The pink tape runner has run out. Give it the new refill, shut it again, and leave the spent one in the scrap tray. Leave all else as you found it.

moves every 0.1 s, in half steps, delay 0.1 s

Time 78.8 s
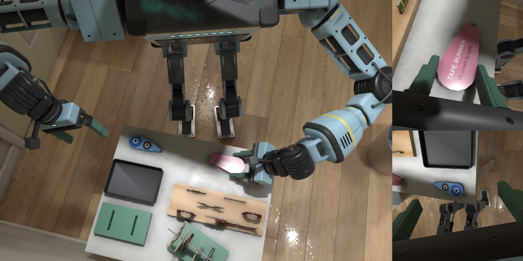C571 R423718319540590484408540498110e350680386 L518756311431571513519500598052e615714354

R562528482492480487500e513570451
R574522481490474489500e517562441
R578522484491472491500e524556436
R585516487489470494500e530548431
R588514491489468496500e533536428
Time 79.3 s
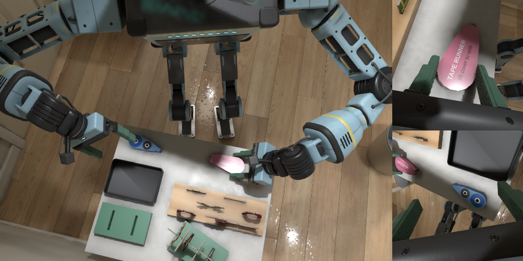C571 R443724315552585488416547472110e356697369 L518756311431571513519500598052e615714354

R588510495488468498500e543522423
R589506500486466502500e543512423
R586504505484464504500e549500422
R578506506485466506500e550494428
R572506509485468508500e550486432
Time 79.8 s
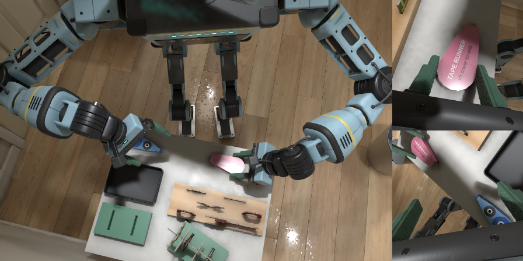C571 R467726316553585494430540441110e369700348 L518756311431571513519500598052e615714354

R567506512483468511500e551478436
R560506511484468513500e551472439
R550508510484472513500e549468448
R542508512484474515500e546466455
R534508511484476515500e545466461
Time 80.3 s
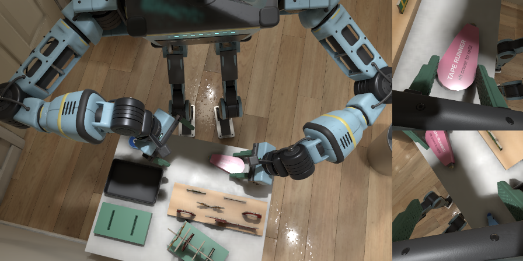C571 R483729319543590495446521418110e383692332 L518756311431571513519500598052e615714354

R529508508486478514500e539466466
R523510507488482512500e536468472
R517508505488484512500e531470479
R513506504489486510500e528474484
R510506502491490507500e518478487
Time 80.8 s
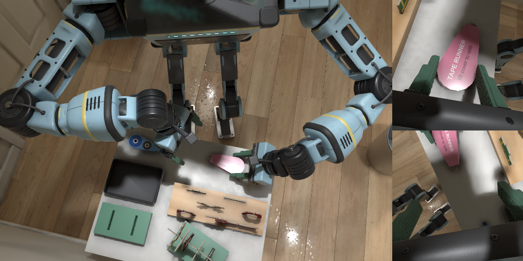C571 R488731321534594490460505409110e393683325 L518756311431571513519500598052e615714354

R506506501493492507500e515484490
R504502501497494505500
R502502500498496502500
R500502500
hold
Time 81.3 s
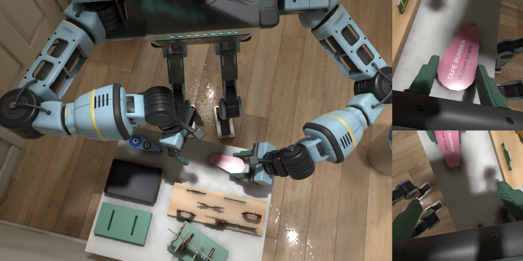C571 R490732321531594488464500407110e395681324 L518756311431571513519500598052e615715354

hold
R508506499500500500460
R514514496500500500460
R517520493500500500460
R519522493500500500468
R523526492
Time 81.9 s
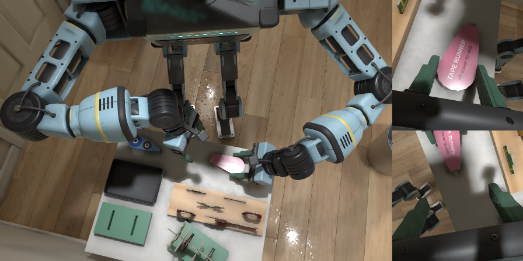C571 R493735320531594488464500407072e399684322 L518756311431571513519500598052e615715354

R525528492
R527530490
R529530490
R527532492e529512491
R527534492
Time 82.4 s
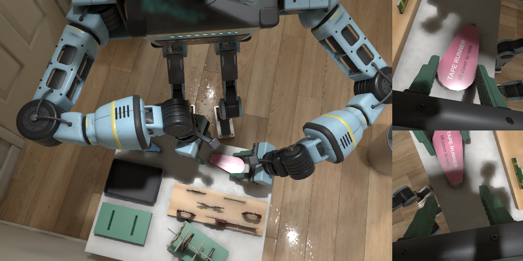C571 R500743318531594488464500407061e407688319 L518756311431571513519500598052e615714354

R529532490
R529532490
R527530490
R523530492
R521528495
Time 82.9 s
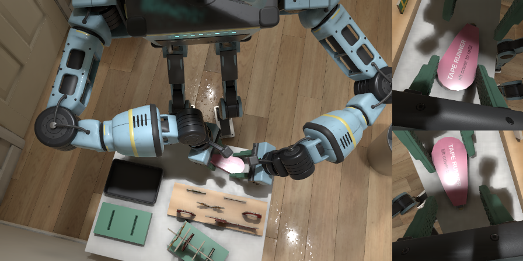C571 R507752315531594488464500407061e414693318 L518756311431571513519500598052e615714354

R521524495
R519520495
R514518496
R506510497
hold
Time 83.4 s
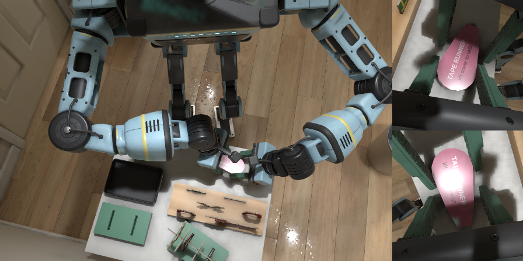C571 R512758314531594488464500407061e419697318 L518756311431571513519500598052e615714354

hold
R502502500500502500494
R504504497
R504506497
R504504497
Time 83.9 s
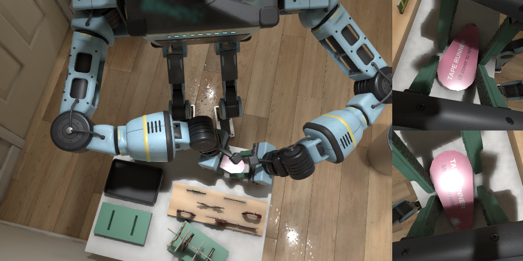C571 R513759313531594488463500407055e419697318 L518756311431571513519500598052e615714354

R504504497
R502504498
hold
hold
R500500500500500500494
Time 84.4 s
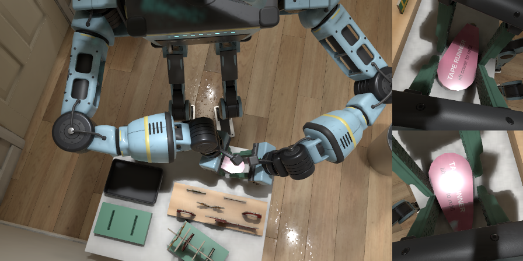C571 R513760313531594488464500407055e420697318 L518756311431571513519500598052e615714354

hold
R500500500500500500494
R500500500500500500494
R500500498500500500494
hold
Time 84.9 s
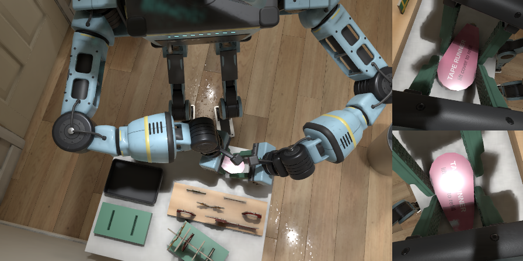C571 R513760313531594488464500407046e420697318 L518756310431571513518500598052e615714354

R500500498500500500494
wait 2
L500498502
L500496502
L500494502
L498492502
L498490502
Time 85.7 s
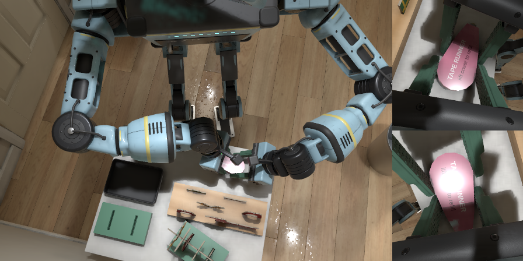C571 R513759313531594488464500407046e420697318 L518756310431571513518500598052e615714354

L498490502
L498488502
L498486502
R498508498 L498484500
L498484500
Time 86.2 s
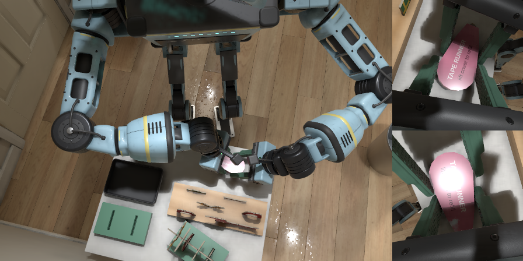C571 R513759313531594488464500407046e419697318 L518754310431572513518500598052e615713353

L500488502
hold
L500498502
hold
hold
L500496502
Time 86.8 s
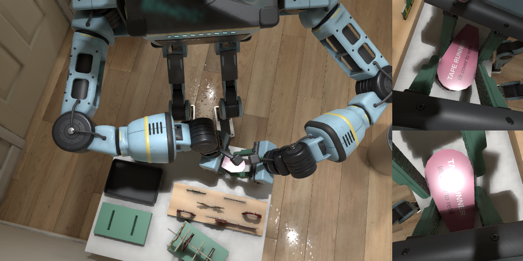C571 R513760313531594488464500407046e420698318 L518753310431571513518500598052e615713353

L500490502
L500486502
L502484502
L510482497
L519482489e508484499
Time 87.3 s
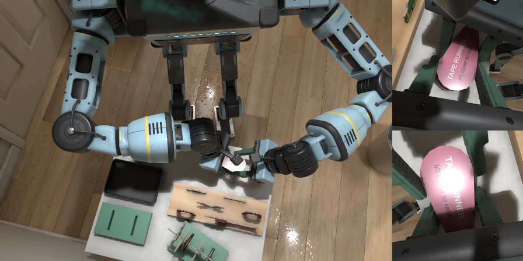C571 R513760313531594488464500407046e420698318 L519749310431571513518500598052e616711353

L530484483e510482502
L541488479
L550488480
L553490488
L560492497
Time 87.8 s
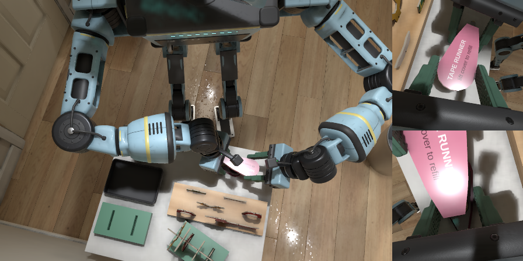C571 R513760313531594488464500407046e420697318 L531745306430571513519500598052e620708356

L568496506
L575494513
L582492518
L582494518
L573496517
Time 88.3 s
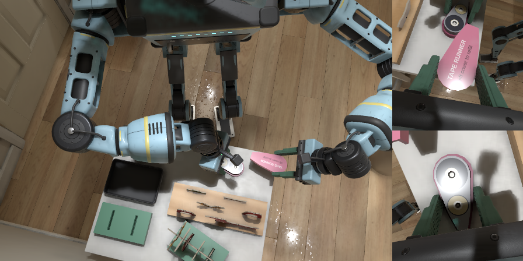C571 R513760313531594488464500407046e420697318 L552744309430571513519500598052e630703368

L557496514502500500500
L538496508
L517500503
L504500501
hold
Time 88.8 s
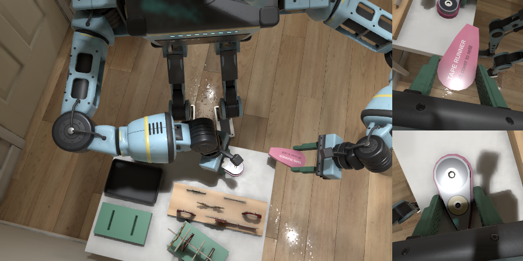C571 R513760313531594488464500407046e420697318 L560743312431571514519499598052e633701373

hold
R500500500500500500515
hold
hold
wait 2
R502498500501502504500
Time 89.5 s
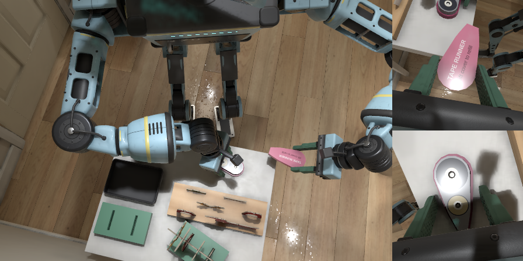C571 R513760313531594488464500407061e420697318 L560743312431571514519499598052e633701373

R504496499503504508500
R508492497506508511500
R508490497506510513500
R509490495506510515500
R509494495508510515500
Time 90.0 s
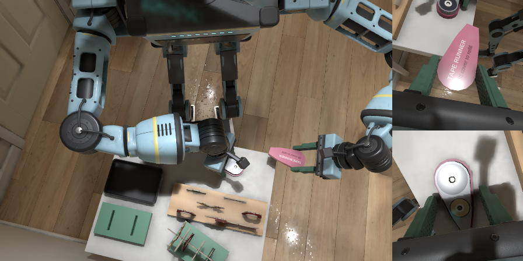C571 R515758312520598491457500410061e427695316 L560743312431571514519499598052e633701373

R511498494508512515500
R513500494509512517500
R515500494509510517500
R515500494506510515500
R512500496506508511500
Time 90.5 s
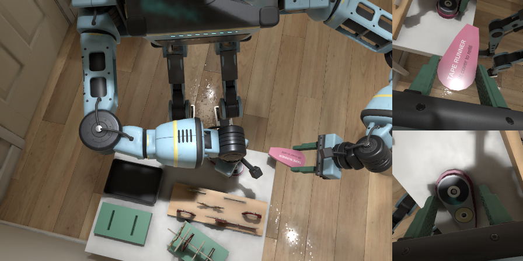C571 R519758310504600497448500415061e440693316 L560743312431571514519499598052e633701373

R508500497505506507500
R504500499
R502500500500500502500
hold
hold
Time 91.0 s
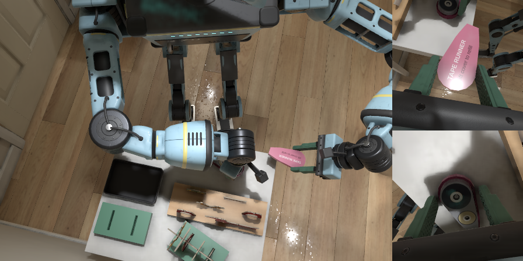C571 R520758310500600500446500416061e443693316 L560743312431571514519499598052e633701373

R502504502500500500493
R502506502
R502504502500500500495
hold
R500500500500500500493
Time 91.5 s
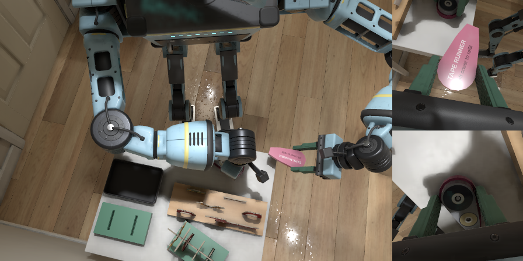C571 R520758310500600500446500416052e444693317 L560743312431571514519499598052e633701373

hold
R500500500500500500493
hold
R500500500500500500493
R500500500500500500504
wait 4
R500498498
R500496498
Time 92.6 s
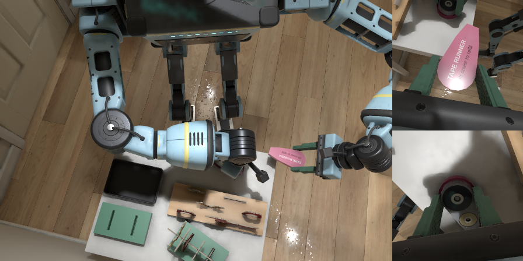C571 R520758310500600500446500416044e444693317 L560743312431571514519499598052e633701373

R500492500
R500490502
R500492502
R502492500
R502492500
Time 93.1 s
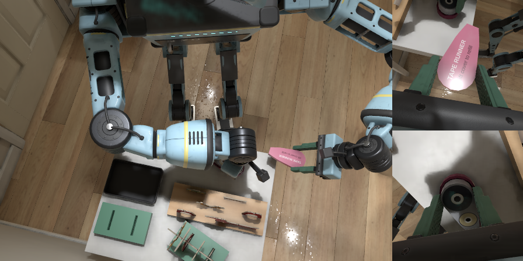C571 R521756310500600500446500416044e444692316 L560743312431571514519499598052e633701373

R500490500
R500490500
R500490500
R500494500
R500496500
